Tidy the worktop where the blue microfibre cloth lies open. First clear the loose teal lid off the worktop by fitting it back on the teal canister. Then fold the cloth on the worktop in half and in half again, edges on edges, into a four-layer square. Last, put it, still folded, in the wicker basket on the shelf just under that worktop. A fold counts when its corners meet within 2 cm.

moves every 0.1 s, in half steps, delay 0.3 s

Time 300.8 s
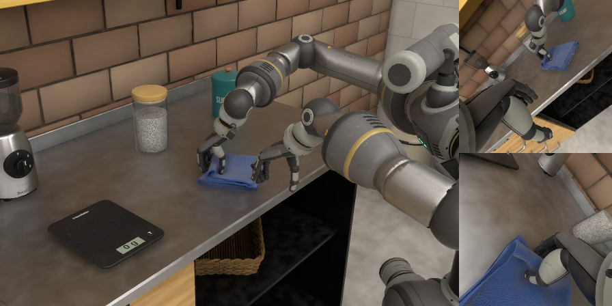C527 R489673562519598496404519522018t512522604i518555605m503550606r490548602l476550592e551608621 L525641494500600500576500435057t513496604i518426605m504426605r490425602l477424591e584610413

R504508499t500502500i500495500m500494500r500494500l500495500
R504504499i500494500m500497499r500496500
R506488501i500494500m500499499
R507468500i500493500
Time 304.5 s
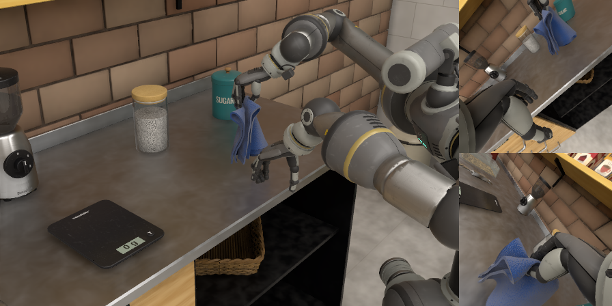C527 R507630571483598501402483509004t514527605i518544606m503543607r489539603l477540592e574594641 L525641494500600500576500435057t513496604i518426605m504426605r490425602l477424591e584610413

hold
hold
hold
hold
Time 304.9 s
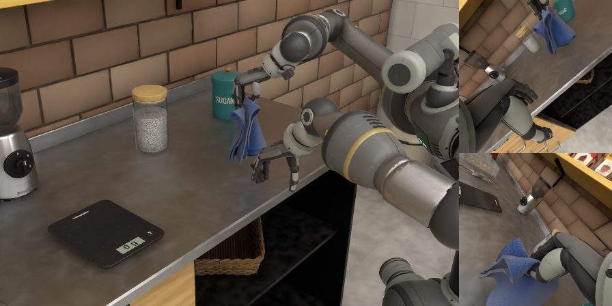C527 R507630571483598501402483509004t514527605i518544606m503543607r489539603l477540592e574594641 L525641494500600500576500435057t513496604i518426605m504426605r490425602l477424591e584610413

hold
hold
hold
hold
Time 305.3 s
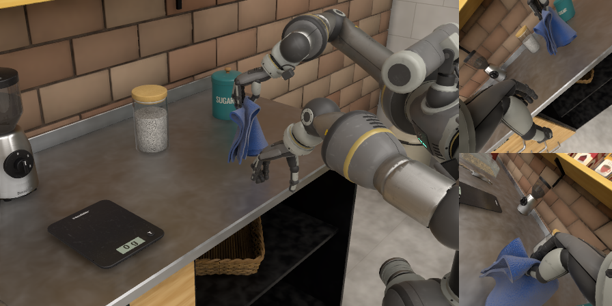C527 R507630571483599501402483509004t514527605i518544606m503543607r489539603l477540592e574594641 L525641494500600500576500435057t513496604i518426605m504426605r490425602l477424591e584610413

hold
hold
hold
hold
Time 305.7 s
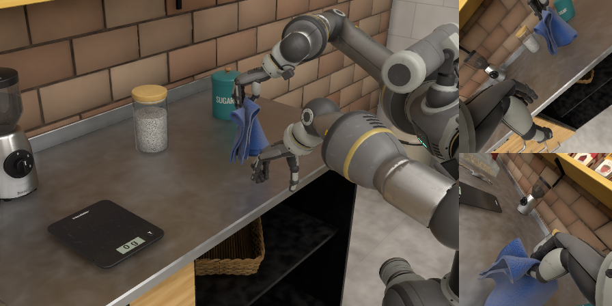C527 R507630571483599501402483509004t514527605i518544606m503543607r489539603l477540592e574594641 L525641494500600500576500435057t513496604i518426605m504426605r490425602l477424591e584610413

hold
hold
hold
hold
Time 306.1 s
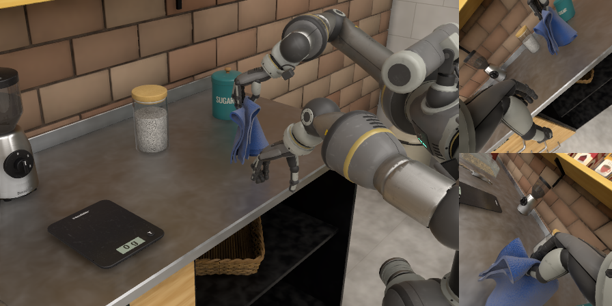C527 R507630571483599501402483509004t514527605i518544606m503543607r489539603l477540592e574594641 L525641494500600500576500435057t513496604i518426605m504426605r490425602l477424591e584610413

hold
hold
hold
hold
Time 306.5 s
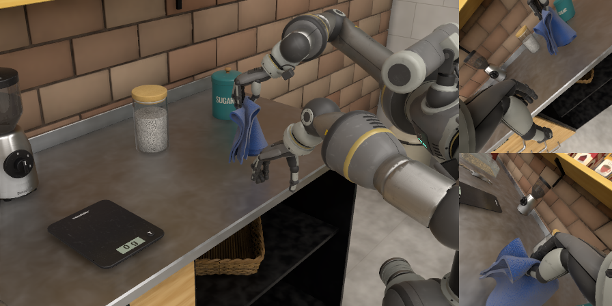C527 R507630571483599501402483509004t514527605i518544606m503543607r489539603l477540592e574594641 L525641494500600500576500435057t513496604i518426605m504426605r490425602l477424591e584610413

hold
hold
hold
hold
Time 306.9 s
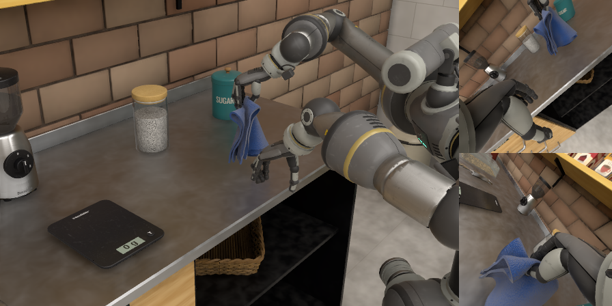C527 R507630571483599501402483509004t514527605i518544606m503543607r489539603l477540592e574594641 L525641494500600500576500435057t513496604i518426605m504426605r490425602l477424591e584610413

hold
hold
hold
hold
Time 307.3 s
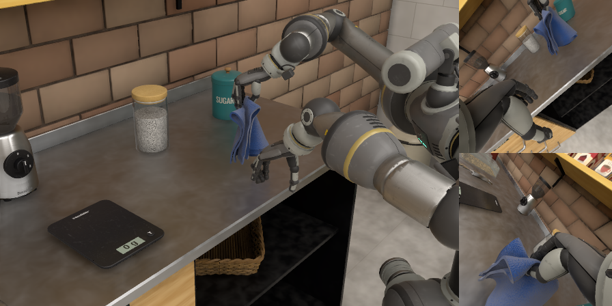C527 R507630571483599501402483509004t514527605i518544606m503543607r489539603l477540592e574594641 L525641494500600500576500435057t513496604i518426605m504426605r490425602l477424591e584610413

hold
hold
hold
hold
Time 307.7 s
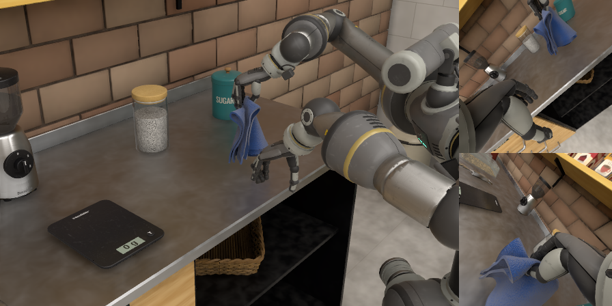C527 R507630571483599501402483509004t514527605i518544606m503543607r489539603l477540592e574594641 L525641494500600500576500435057t513496604i518426605m504426605r490425602l477424591e584610413

hold
hold
hold
hold
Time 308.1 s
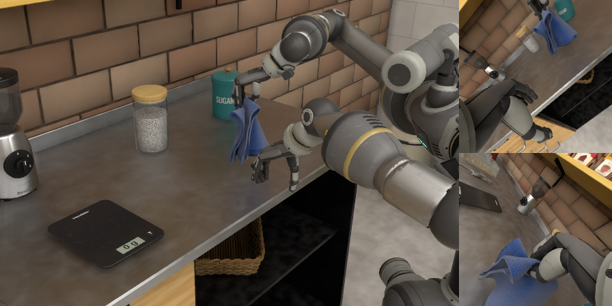C527 R507630571483599501402483509004t514527605i518544606m503543607r489539603l477540592e574594641 L525641494500600500576500435057t513496604i518426605m504426605r490425602l477424591e584610413

hold
hold
hold
hold
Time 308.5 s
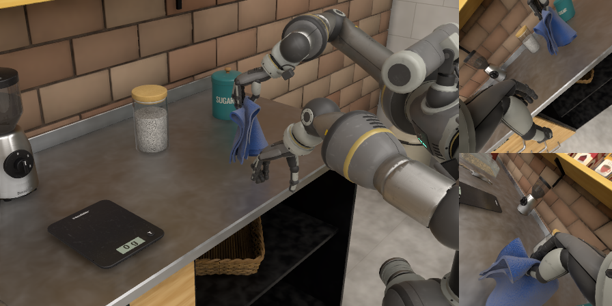C527 R507630571483599501402483509004t514527605i518544606m503543607r489539603l477540592e574594641 L525641494500600500576500435057t513496604i518426605m504426605r490425602l477424591e584610413

hold
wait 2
R525498541500490503500
R550498580500480507500
R564498602499476508500
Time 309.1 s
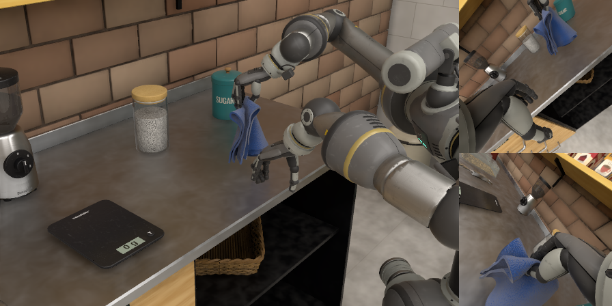C527 R507630571483599501402483509004t514527605i518544606m503543607r489539603l477540592e574594641 L525641494500600500576500435057t513496604i518426605m504426605r490425602l477424591e584610413

R563498598499474508500
R561498594499474508500
R559498595499476508500t503538480
R560498597500476507500
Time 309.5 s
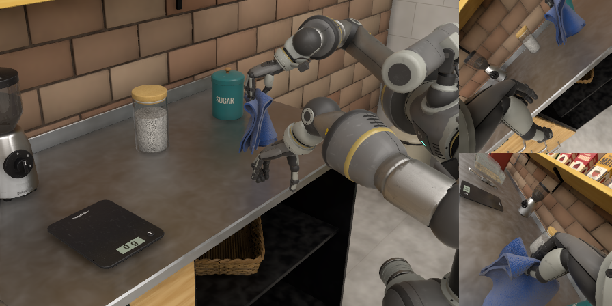C527 R517630588478598498403478495004t515527605i518544606m503543607r489539603l477540592e589603654 L525641494500600500576500435057t513496604i518426605m504426605r490425602l477424591e584610413

R562498596500476507500e605598505
R565498594500478507500e599588493
R568500591500480507500i497476488
R573498588497484507500
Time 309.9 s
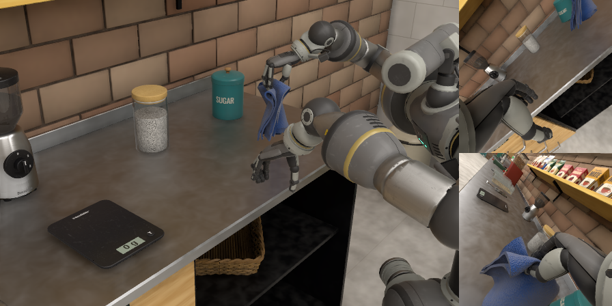C527 R530629608473596493407472478004t516528605i518545606m503543607r489539603l477540592e615626663 L525641494500600500576500434057t513496604i518426605m504426605r490425602l477424591e584610413

R575500584497488507500
R580500580499488506500
R585500574499488506500
R591500565498492504500
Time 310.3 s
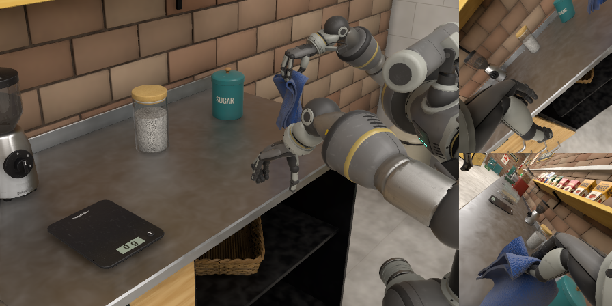C527 R545629627469594487412466467003t516528605i518546607m503543607r489539603l477540592e634644659 L525641494500600500576500435057t513496604i518426605m504426605r490425602l477424591e584610413

R595502557498494504500e544542468
R601502548498496504500
R605504540500498503500
R608506533500498503500
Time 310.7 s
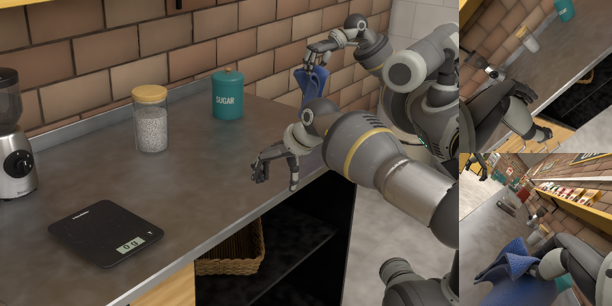C527 R564629641465592484416462462003t517529605i518546607m503543607r489539603l477540592e644657652 L525641494500600500576500435057t513496604i518426605m504426605r490425602l477424591e584610413

R610508529498498504500e563510462
R610512522e595492451
R611516514498498501500e604482442
R610520509498498504500e592488433
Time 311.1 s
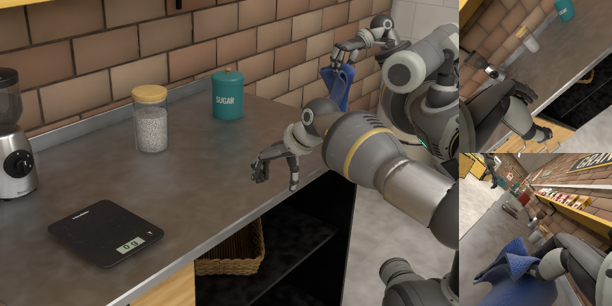C527 R586630649462591482419458460003t517529605i518546607m503543607r489539603l477540592e652665645 L525641494500600500576500435057t513496604i518426605m504426605r490425602l477424591e584610413

R610524505498498504500e589484426
R606530497498498504500e581482421
R602538488498496504500e576482413
R591552476497492502500e565488409
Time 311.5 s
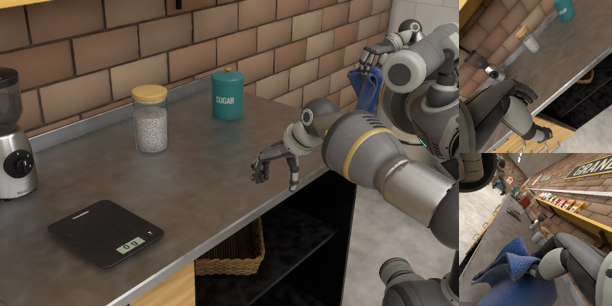C527 R610634652459589480420455460003t517529605i518546607m503543607r489539603l477540592e672664633 L525641494500600500576500435057t513496604i518426605m504426605r490425602l477424591e584610413

R584562466497490502500i497474487e542506415
R576570458498488504500e521524423
R565576453498486504500e521514420
R554584451497486502500e531490416
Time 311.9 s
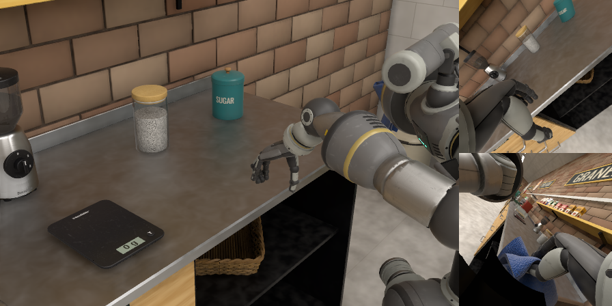C527 R631644648458588477423452458003t517529605i518546607m503543607r489539603l477540592e688660614 L525641494500600500576500435057t513496604i518426605m504426605r490425602l477424591e584610413

R541588451497488502500e527486418
R520594453498490501500e506512434
R500600456502492499500e487536445
R484602457502492499500e486532451
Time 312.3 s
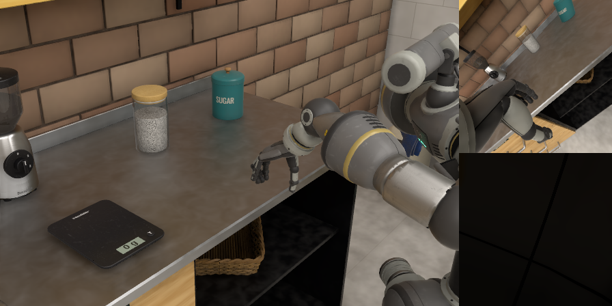C527 R644661638458586472429449452003t518529605i518546607m503543607r489539603l477540592e694662597 L525641494500600500576500435057t513496604i518426605m504426605r490425602l477424591e584610413

R477600458500492497500e500506456
R471596457502494496500e510486463
R463592455504498495500e513478471
R450586452505502494500e514474478
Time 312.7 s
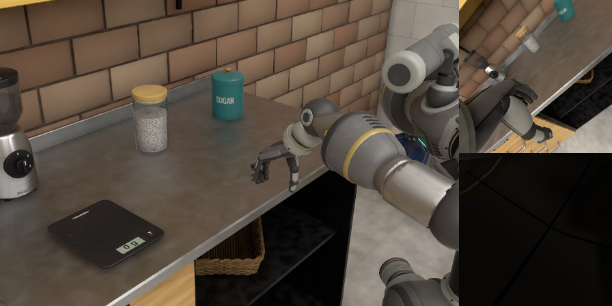C527 R643682628460586469432449448002t518529605i518546607m503543607r489539602l477540592e693667584 L525642494500600500576500435057t513496604i518426605m504426605r490425602l477424591e584610413

R440580452507502493500e515472489
R433574452509504491500e513474501
R428568451509504491500e511478515
R419556450507508490500e510480525
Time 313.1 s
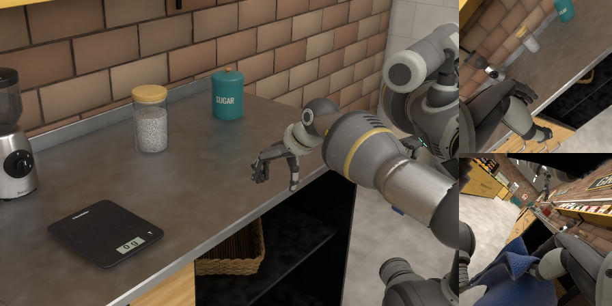C527 R634702619464588471430453446002t518529605i518546607m503543607r489539602l477540592e695663577 L525641494500600500576500435057t513496604i518426605m504426605r490425602l477424591e584610413

R410546451509512486500e508480541
R404534453511514485500e506480563
R407522456511514487500e497486578
R440508472505510494500e494494556
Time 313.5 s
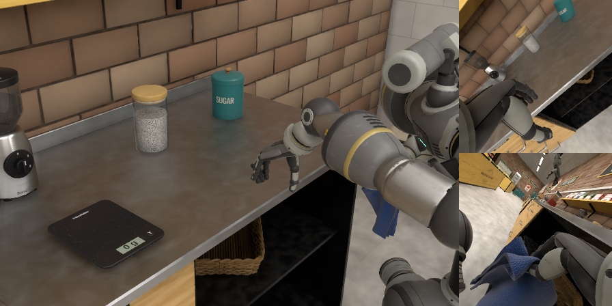C527 R618716608469592477425462446003t518529605i518546607m503542607r489539602l477540592e698658580 L525641494500600500576500435057t513496604i518426605m504426605r490425602l477424591e584610413

R479500491e498498521
hold
hold
hold
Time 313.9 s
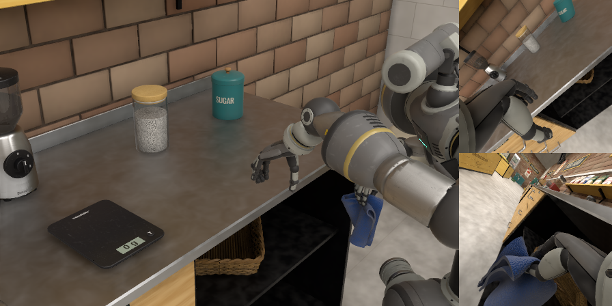C527 R603720601475596484418471450003t518529605i518546607m504542606r489539602l477540592e698656593 L525641494500600500576500435057t513496604i518426605m504426605r490425602l477424591e584610413

hold
hold
hold
hold
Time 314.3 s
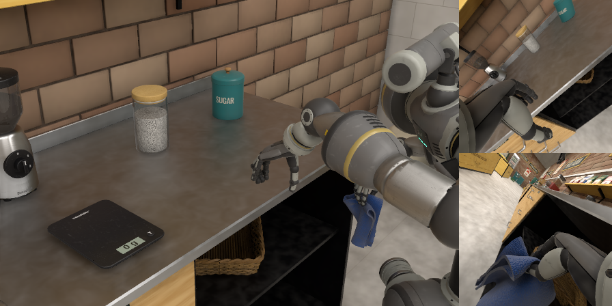C527 R603720601475596485418471451003t518529605i518546607m504542606r489539602l477540592e698656594 L525641494500600500576500435057t513496604i518426605m504426605r490425602l477424591e584610413

hold
hold
hold
hold
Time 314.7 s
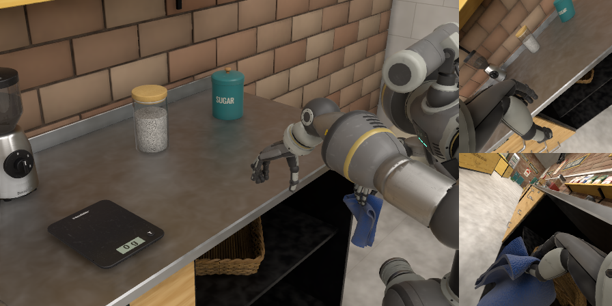C527 R603720601475596485418471451003t518529605i518546607m504542606r489539602l477540592e698656594 L525641494500600500576500435057t513496604i518426605m504426605r490425602l477424591e584610413

hold
hold
hold
hold
